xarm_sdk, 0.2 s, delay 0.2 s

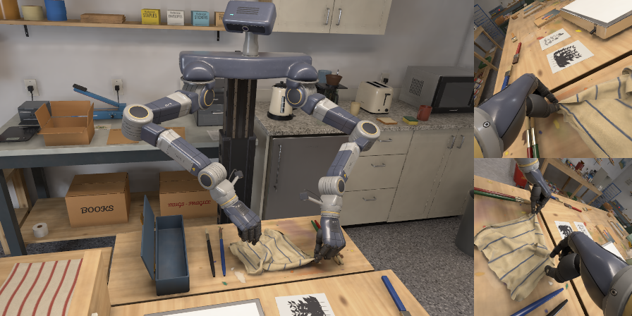R 536 -99 88, 1 9 -100, 71 70 7, 10, tips 15 29 124, 15 65 126, 6 43 74, -10 40 66, -21 39 60. L 596 116 33, 0 -26 -97, -100 1 0, 0, tips 14 -39 125, 17 -51 126, 6 -45 63, -10 -43 56, -22 -42 51. Base. Camera 1336 -342 777, -87 21 -44, 21 98 5
right.set_servo_cartesian([536.2, -99.1, 88.4, 176.1, -3.4, 134.5])
right.set_gripper_position(89)
right.move_thumb(15.2, 28.9, 124.2)
right.move_index(15.4, 64.7, 125.8)
right.move_middle(5.8, 43.3, 73.8)
right.move_ring(-9.7, 40.1, 65.7)
right.move_little(-21.3, 38.8, 59.7)
left.set_servo_cartesian([595.7, 116.4, 32.9, -180.0, -15.0, -90.7])
left.set_gripper_position(0)
left.move_thumb(13.7, -38.8, 125.5)
left.move_index(16.6, -51.4, 125.6)
left.move_middle(6.4, -45.4, 62.5)
left.move_ring(-10.5, -42.6, 55.7)
left.move_little(-22.0, -41.6, 50.7)
base.move(0.0, 0.0, 0.0)

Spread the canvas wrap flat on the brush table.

right.set_servo_cartesian([536.3, -99.3, 88.2, 176.2, -3.5, 134.5])
right.set_gripper_position(93)
right.move_thumb(15.2, 28.4, 124.0)
right.move_index(15.3, 64.4, 125.7)
right.move_middle(5.7, 43.5, 73.9)
right.move_ring(-9.8, 40.1, 65.2)
right.move_little(-21.1, 38.8, 59.7)
left.set_servo_cartesian([596.9, 117.5, 27.7, -180.0, -15.0, -90.7])
left.move_thumb(16.1, -54.9, 120.2)
left.move_index(18.5, -38.3, 120.9)
left.move_middle(6.4, -45.2, 63.1)
left.move_ring(-10.7, -42.8, 55.4)
left.move_little(-21.6, -41.7, 50.6)
base.move(0.0, 0.1, 0.0)
